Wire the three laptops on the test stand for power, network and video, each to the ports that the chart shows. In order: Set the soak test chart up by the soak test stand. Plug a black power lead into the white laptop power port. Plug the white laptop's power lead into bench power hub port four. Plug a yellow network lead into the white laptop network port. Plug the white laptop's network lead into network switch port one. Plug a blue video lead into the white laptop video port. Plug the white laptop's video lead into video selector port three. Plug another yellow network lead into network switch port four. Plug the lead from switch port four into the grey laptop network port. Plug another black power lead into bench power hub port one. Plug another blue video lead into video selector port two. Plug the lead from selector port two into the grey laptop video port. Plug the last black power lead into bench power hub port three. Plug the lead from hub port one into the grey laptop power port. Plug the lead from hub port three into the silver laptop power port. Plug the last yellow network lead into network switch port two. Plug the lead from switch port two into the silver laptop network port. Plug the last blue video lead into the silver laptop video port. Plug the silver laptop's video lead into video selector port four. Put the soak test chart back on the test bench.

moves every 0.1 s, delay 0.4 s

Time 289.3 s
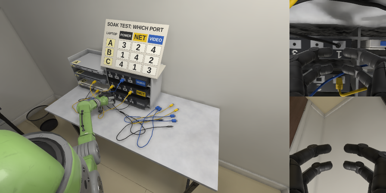C541 R642599293554578531449501586020t518482631i518518630m482518631r482482631e578613244 L437654427541534585410499544016t518516631i518484630m482484630r482516631e441626303 E525541

L494492486488500506500
L497495492493501503500
hold
hold
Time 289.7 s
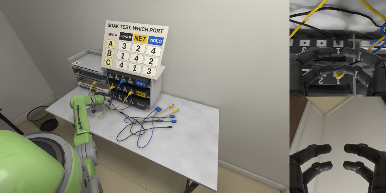C541 R642601293554578531449501586020t518482631i518518630m482518631r482482631e577615244 L433651420537553576410499543016t518516631i518484630m482484630r482516631e441622300 E525541

hold
L500498499
hold
L500498499
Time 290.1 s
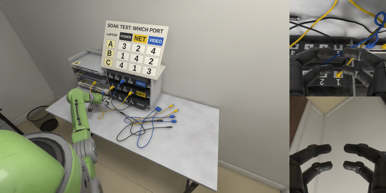C541 R642601293553578531449501586020t518482631i518518630m482518631r482482631e577615244 L431649415532566568410499544016t518516631i518484630m482484630r482516630e441619301 E525541

L501498499
hold
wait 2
L497493493t500506500i500495500m500494500r500506500
L494485485t500508500i500492500m500492500r500508500
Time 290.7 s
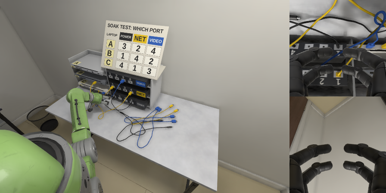C541 R642601293553578531449501586020t518482631i518518630m482518631r482482631e577615244 L431649415533566567410500544016t518516631i518484630m482484630r482516630e441618302 E525541

L494477474
L498472466499501501500r500504500
L514475465497503501500
L533481468496504501500
L551488473496505502500
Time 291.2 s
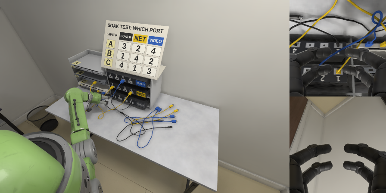C541 R642601293553578531449501586020t518482631i518518630m482518631r482482631e577615243 L430646412532566568410499544025t518521631i518480630m482480631r482520630e441618299 E525541

L561493476495506502500
L563493476495507502500
L560491476495507502500
L560493476495507502500e516502489
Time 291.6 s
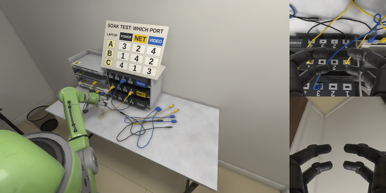C541 R642601293554578531449501586020t518482631i518518630m482518631r482482631e578615244 L435636399533569565411499546032t518524631i518476630m482476631r482524630e445618291 E525541

L560497477495508502500e515503491
L563505483496509502500e514502495
Re500499500 L564511490496510502500e514502502
L564519496497511502500
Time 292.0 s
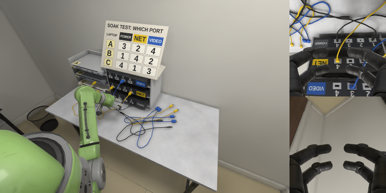C541 R642601293553579531449501586020t518482631i518518630m482518631r482482631e577615244 L461633388535574558415499553032t518524631i518476630m482476631r482524630e454619282 E525541

L564523500498512501500
L563526501498513501500
L563525501498513501500
L563524502498512501500
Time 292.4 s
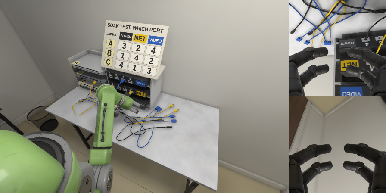C541 R642600293553578531449501586020t518482631i518518630m482518631r482482631e577614244 L487634381538578549422499562032t518524631i518476630m482476631r482524630e460619280 E525541

L563523502498512501500
L559523502499512502500
L553522502500511502500
L540516502500508501500
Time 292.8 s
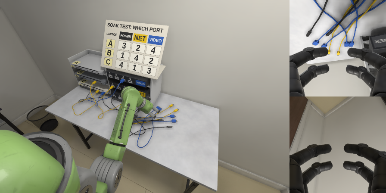C541 R642600293553578531449501586020t518482631i518518630m482518631r482482631e577614244 L515645381544581539434499575032t518524631i518476630m482476631r482524630e467621286 E525541

L526510501500505500500
L512504500
L503501499500501499500
hold
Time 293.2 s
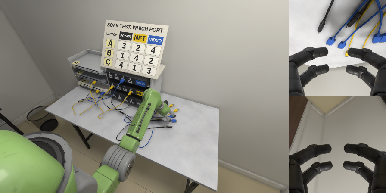C541 R642600293553578531449501586020t518482631i518518630m482518631r482482631e577614244 L540655382546584529448499585032t518524631i518476630m482476631r482524630e477619295 E525541

hold
hold
hold
L499500500
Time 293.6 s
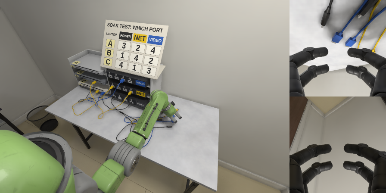C541 R642600293553578531449501586020t518482631i518518630m482518631r482482631e577614244 L547658382547584527452499588032t518524631i518476630m482476631r482524630e480619298 E525541

L498501500
hold
hold
hold
L502503500502500497500
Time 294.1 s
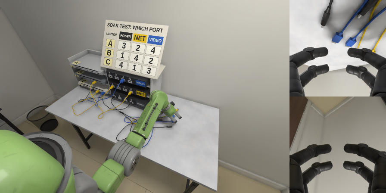C541 R642600293553579531449501586020t518482631i518518630m482518631r482482631e577614244 L547658383548584527452500588032t518524631i518476630m482476631r482524630e480619298 E525541

L504507501504500493500
L505513503507499488500
L506516504509499484500
L506518503509499484500
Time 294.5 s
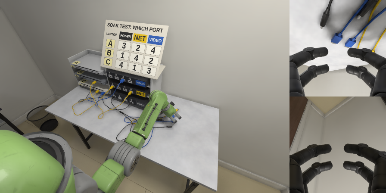C541 R642600293553578531449501586020t518482631i518518630m482518631r482482631e577614244 L547658383548584527452500588032t518524631i518476630m482476631r482524630e480619298 E525541

L505517503508499487500
L503516502505499492500
L501513501502499496500
L500510500
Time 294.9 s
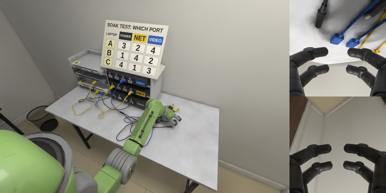C541 R642600293553579531449501586020t518482631i518518630m482518631r482482631e577614244 L550664385562570535452499587032t518524631i518476630m482476631r482524630e477626294 E525541

L500507500501500499500
hold
L499504499t500501500
Li500500501
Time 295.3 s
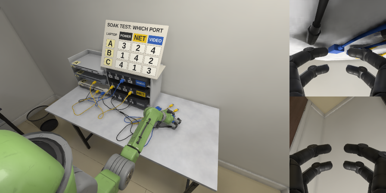C541 R642600293553579531449501586020t518482631i518518630m482518631r482482631e577614244 L552670386568562539450499587032t518524631i518476630m482476631r482524630e474631291 E525541

hold
Li500500502
hold
Lt500497500i500502501m500503500r500497500
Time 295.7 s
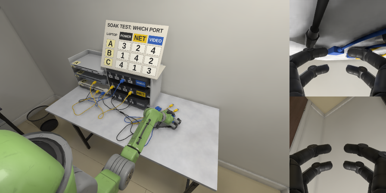C541 R642600293553578531449501586020t518482631i518518630m482518631r482482631e577614244 L552670386569561540451499587032t518524630i518476630m482476631r482524630e475632292 E525541

L499504499t500495500i500504501m500505500r500495500
Lm500505500
Lt500497500i500504501m500505500r500495500
L499504499t500498500i500504500m500505500r500495500
Lt500497500i500505500m500505500r500495500
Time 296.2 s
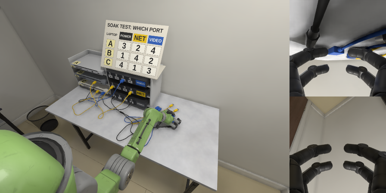C541 R642600293553578531449501586020t518482631i518518630m482518631r482482631e577614244 L552670386569561540451499587032t518524630i518476630m482477631r482523630e475631292 E525541

Lt500497500m500505500r500495500
Lt500496500i500504501m500505500r500495500
Lt500496500i500504501m500505500r500495500
Lt500501500i500499501m500505500r500495500
